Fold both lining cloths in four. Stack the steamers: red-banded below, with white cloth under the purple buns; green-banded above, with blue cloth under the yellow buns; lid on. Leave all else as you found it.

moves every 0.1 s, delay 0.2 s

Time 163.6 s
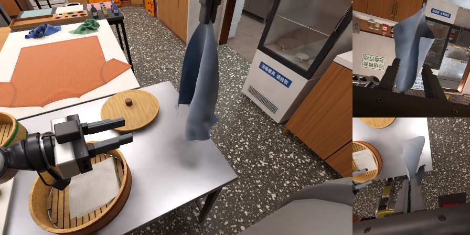C549 R514528333494600497590506542002e581501315 L473573307585521548451500587040e379557226 E476548

hold
hold
hold
hold
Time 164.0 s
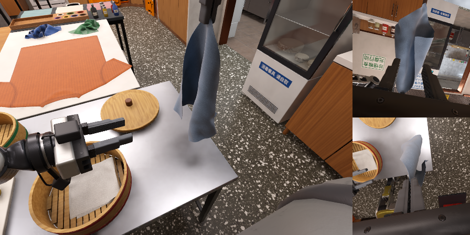C549 R514528333494600497590506542002e581501315 L473573307585521548451500587040e379557226 E476548

hold
hold
hold
hold
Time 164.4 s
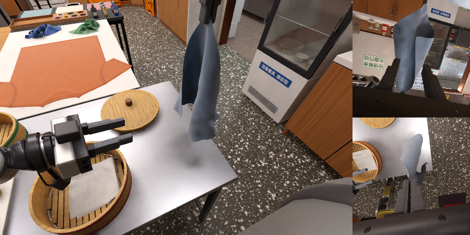C549 R514528333494600497590506542002e581501315 L473573307585521548451500587040e379557226 E476548

hold
hold
hold
hold
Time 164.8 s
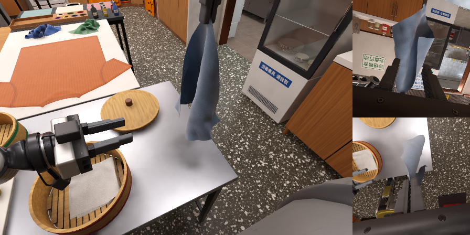C549 R514528333494600497590506542002e581501315 L473573307585521548451500587040e379557226 E476548

hold
hold
hold
hold
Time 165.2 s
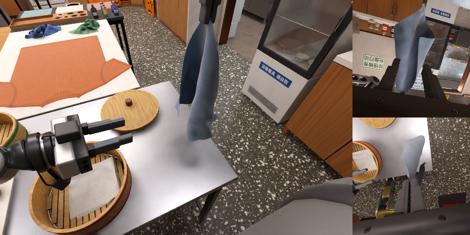C549 R514528333494600497590506542002e581501315 L473573307585521548451500587040e379557226 E476548

hold
hold
hold
hold
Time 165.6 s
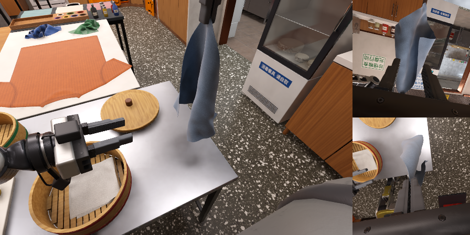C549 R514528333494600497590506542002e581501315 L473573307585521548451500587040e379557226 E476548

hold
hold
hold
hold
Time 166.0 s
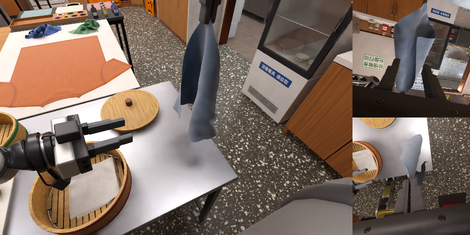C549 R514528333494600497590506542002e581501315 L473573307585521548451500587040e379557226 E476548

hold
hold
hold
hold
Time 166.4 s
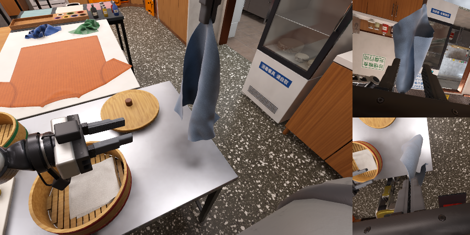C549 R514528333494600497590506542002e581501315 L473573307585521548451500587040e379557226 E476548

hold
hold
hold
hold
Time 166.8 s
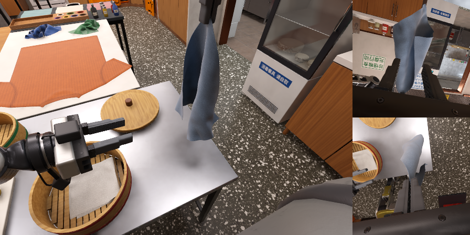C549 R514528333494600497590506542002e581501315 L473573307585521548451500587040e379557226 E476548

hold
hold
hold
hold
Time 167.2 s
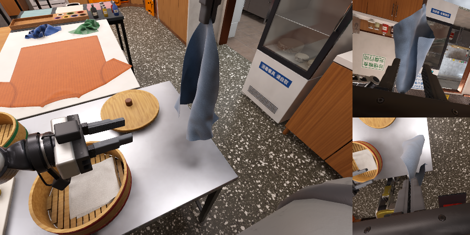C549 R514528333494600497590506542002e581501315 L473573307585521548451500587040e379557226 E476548

hold
hold
hold
hold
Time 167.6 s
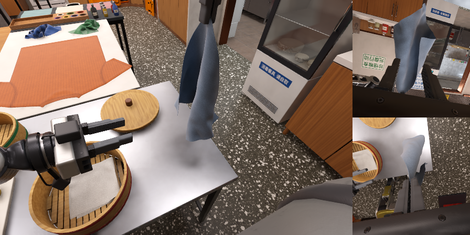C549 R514528333494600497590506542002e581501315 L473573307585521548451500587040e379557226 E476548

hold
hold
hold
hold
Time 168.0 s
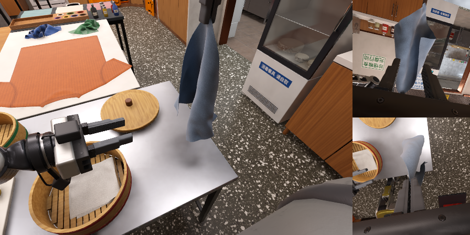C549 R514528333494600497590506542002e581501315 L473573307585521548451500587040e379557226 E476548

hold
hold
hold
hold
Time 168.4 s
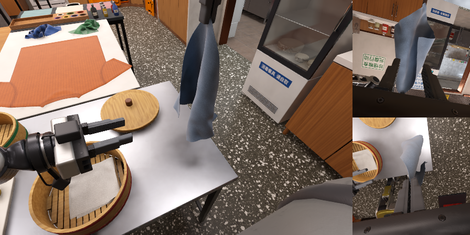C549 R514528333494600497590506542002e581501315 L473573307585521548451500587040e379557226 E476548

hold
hold
hold
hold
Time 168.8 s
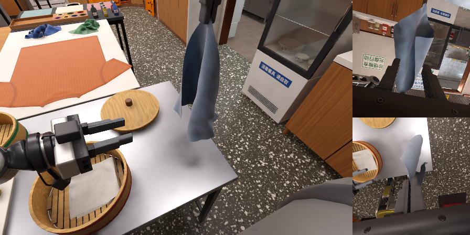C549 R514528333494600497590506542002e581501315 L473573307585521548451500587040e379557226 E476548

hold
hold
L503502499500497500500
L507503498500494500500
L511503498500493500500
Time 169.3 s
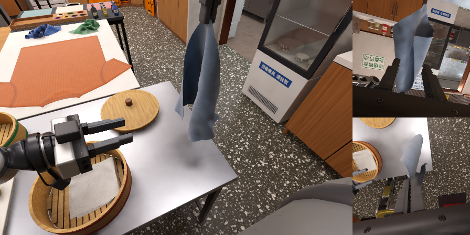C549 R514528333494600497590506542002e581501315 L473573307585521548451500587040e379557226 E476548

L510502498501494499500e495458525
R500500500 L509501497501494498500
L507503498500492499500e506454534
L508507502500488500500e514465539
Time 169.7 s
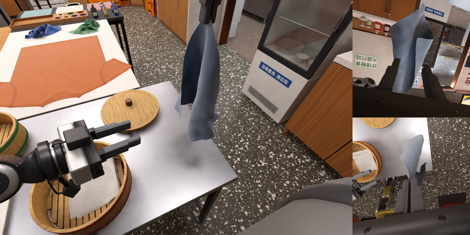C549 R514528333494600498590506542002e581501315 L477574306580520556443500582040e378546232 E476548

L511509504500485500500
L513509505500484501500
L514508507500484501500
L514507509500484500500
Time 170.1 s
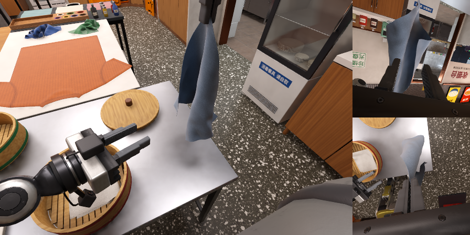C549 R514528333494600497590506542002e581501315 L481576306570518569430500572040e383531248 E476548

L513506511501484499503
L512506512501484499500
L512505513501485500495
L513505515500488500500
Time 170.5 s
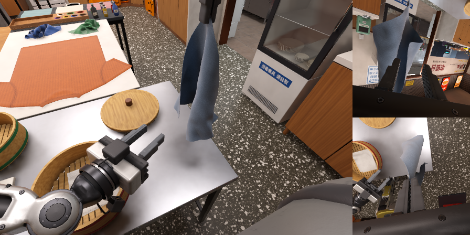C549 R513528333494600498590506542002e581501315 L487579310552518583415500553042e394537262 E476548

L513505517500492500500
L513504518
L512503519
L510503517500500499500
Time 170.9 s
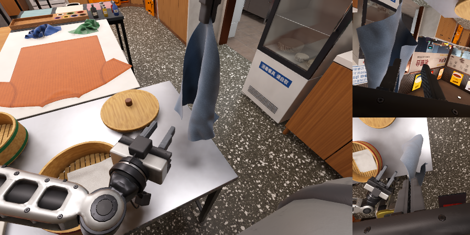C549 R513528333494600498590506542002e581501315 L493582316537518591407500537037e406545270 E476548

L507502513
L503501506500500500503
hold
L500500500500500500496
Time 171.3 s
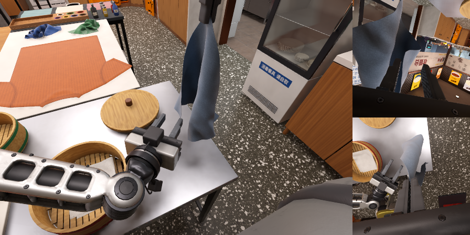C549 R513528333494600497590506542002e581501315 L497583323536517592407500536037e411547273 E476548

hold
hold
hold
hold
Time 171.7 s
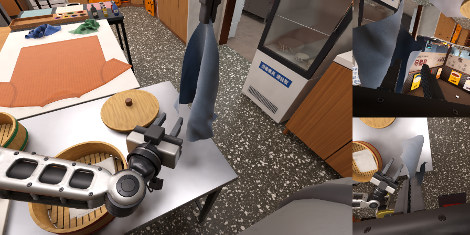C549 R513528333494600497590506542002e581501315 L498583324536517592407500536036e411547273 E476548

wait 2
L501500502
L502501505
L503502509
L504502511500500500503e506497504
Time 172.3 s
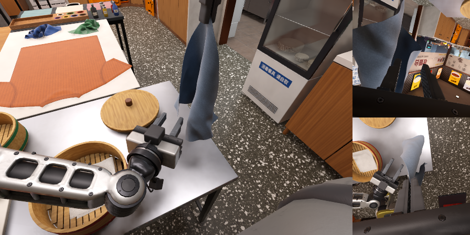C549 R514528333494600497590506542002e581501315 L498583324536517592407500536036e411547273 E476548

L505502512
L505503513500500500495
L505503513
L504502512
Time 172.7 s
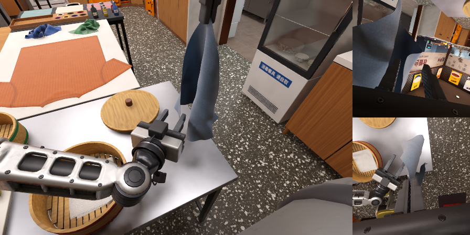C549 R513528333494600497590506542002e581501315 L499584329536517592407500536039e413547274 E476548

L503502509
L502502506
L501501503
hold
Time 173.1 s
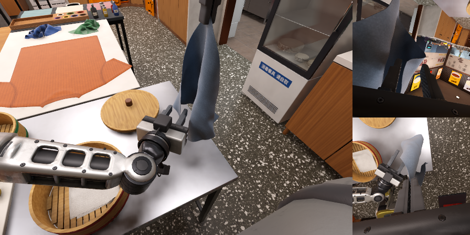C549 R514528333494600497590506542002e581501315 L501585334536517592407500536034e416547275 E476548

hold
hold
hold
hold
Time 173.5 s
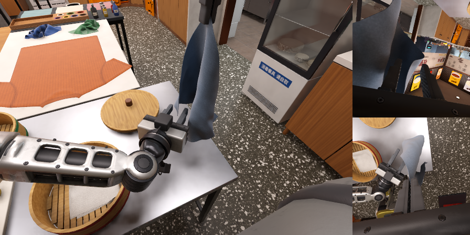C549 R514528333494600497590506542002e581501315 L502585335536517592407500536034e416547276 E476548

hold
hold
hold
hold
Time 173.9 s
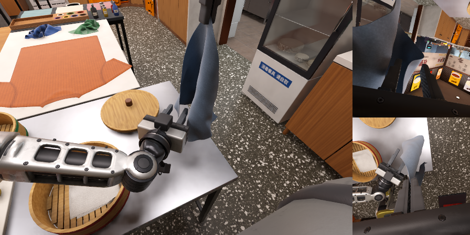C549 R514528333494600497590506542002e581501315 L502585334536517592407500536034e416547276 E476548

hold
hold
hold
hold
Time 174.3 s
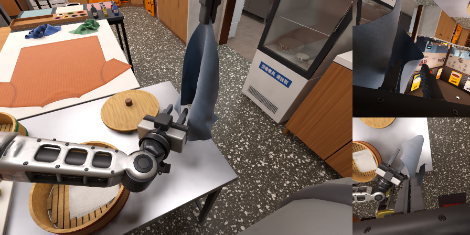C549 R514528333494600497590506542002e581501315 L502585334536517592407500536034e416547276 E476548

hold
hold
hold
hold
